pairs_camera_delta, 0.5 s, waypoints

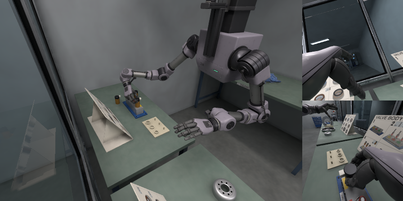R -118 -3 1224, 56 75 36, -16 52 -84, 38, tips 15 19 125, 23 72 125, 5 71 125, -12 43 56, -28 40 51. L 142 149 703, -82 52 26, 50 40 77, 96, tips 15 12 123, 26 -105 124, 5 -106 125, -16 -106 122, -40 -102 103. Base. Camera 786, 0 -84 -54

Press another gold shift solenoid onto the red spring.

R: position x=-7 y=-20 z=-8 rotation rx=+0.1 ry=+1.7 rz=+1.0 grip=+24 thumb thumb_x=+0 thumb_y=-10 thumb_z=+0 index index_x=+1 index_y=+13 index_z=+0 middle middle_x=+0 middle_y=+15 middle_z=+0 ring ring_x=+0 ring_y=-2 ring_z=+8 little little_x=+1 little_y=-2 little_z=+7 | L: position x=+0 y=+0 z=+0 | base forward=+0 left=+0 turn_left=+0.0
